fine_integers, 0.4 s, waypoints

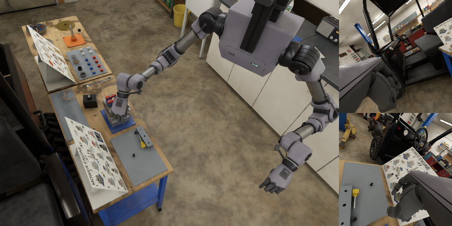R 494 -411 194, -1 0 -100, 93 37 -1, 18, tips 15 22 124, 22 66 125, 5 43 74, -11 40 66, -27 38 59. L 435 359 280, 32 -14 -94, -94 9 -34, 0, tips 21 -44 80, 20 -47 125, 5 -44 74, -11 -40 66, -27 -37 60. Base. Camera 1036 167 1256, -55 -30 -78, -57 81 9
49416,-41135,19392,-17600,-25895,86,1787,1514,2199,12433,2218,6623,12527,500,4349,7389,-1132,4020,6560,-2704,3754,5894,43539,35874,27968,-19595,22064,-4878,0,2111,-4426,8028,2042,-4740,12462,500,-4352,7406,-1132,-4024,6610,-2695,-3720,5987,0,0,0

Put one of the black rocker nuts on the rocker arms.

52303,-35619,14751,-21361,-22986,121,1553,1512,2490,12417,2223,6569,12532,500,4348,7474,-1130,4016,6540,-2707,3772,6028,43552,35880,27982,-19591,22077,-4898,0,2113,-4477,8068,2050,-4732,12497,500,-4352,7396,-1130,-4024,6601,-2704,-3718,5979,15,-3,1
